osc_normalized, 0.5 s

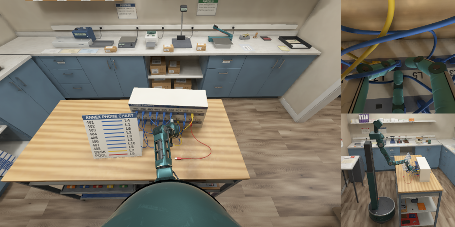R 635 -4 79, 81 2 -59, 31 84 45, 19, tips 0 -14 153, 21 12 152, -13 8 152. Base. Head 0 50. Camera 107 0 828, 64 0 -77, 0 -100 0

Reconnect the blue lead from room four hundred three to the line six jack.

[-0.052, 0.014, 0.042, 0.000, 0.000, 0.000, 0.75, 0.000, 0.000, 0.000, 0.000, 0.000, 0.000, 0.000, 0.000, 0.000, 0.000, 0.000, 0.000, 0.000, 0.000]
